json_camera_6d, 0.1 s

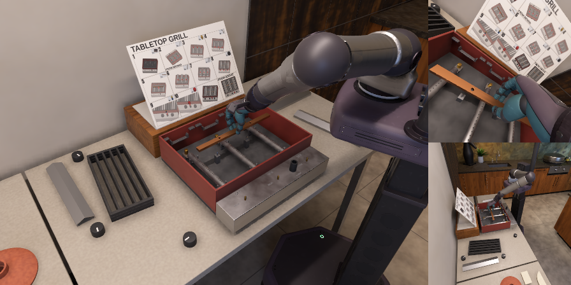R 73 -49 1150, -1 75 66, -57 -54 62, 14, tips 15 31 125, 23 59 126, 6 60 126, -10 43 56, -22 42 51. Base. Camera 833, 1 -77 -64
{"arm": {"position": [0.073, -0.049, 1.150], "rotation": [-0.823, 0.370, -0.431, -0.568, -0.543, 0.619], "gripper": 0.014, "thumb": [0.015, 0.031, 0.125], "index": [0.023, 0.059, 0.126], "middle": [0.006, 0.060, 0.126], "ring": [-0.010, 0.043, 0.056], "little": [-0.022, 0.042, 0.051]}, "base": [0.000, 0.000, 0.000]}

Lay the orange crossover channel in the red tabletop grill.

{"arm": {"position": [0.067, -0.040, 1.151], "rotation": [-0.818, 0.374, -0.437, -0.576, -0.539, 0.614], "gripper": 0.000, "thumb": [0.016, 0.042, 0.122], "index": [0.022, 0.051, 0.123], "middle": [0.006, 0.056, 0.124], "ring": [-0.010, 0.043, 0.056], "little": [-0.021, 0.042, 0.051]}, "base": [0.000, 0.000, 0.000]}
